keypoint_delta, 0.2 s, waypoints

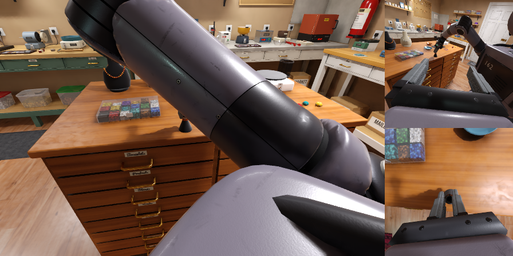R -26 306 559, -16 91 39, 93 1 37, 20. L -364 98 29, 70 7 71, 71 2 -71, 94. Camera 370, 0 55 84, 100 0 0

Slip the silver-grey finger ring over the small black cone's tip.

R499501500476500490524500510 L500500500
